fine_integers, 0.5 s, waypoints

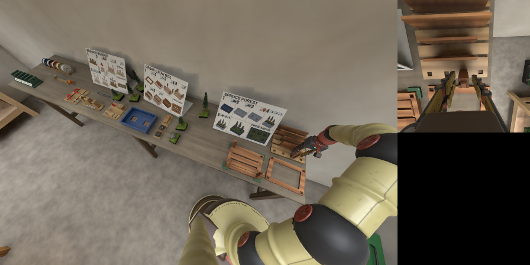R 680 -96 87, 0 0 -100, 28 -96 0, 44. Base. Camera 32 231 928, 37 30 -88, 62 -78 0
68002,-9614,8698,31054,4442,-32,4414,0,0,0

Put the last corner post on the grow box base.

68037,-9592,8608,31097,4447,49,10,12,-6,4
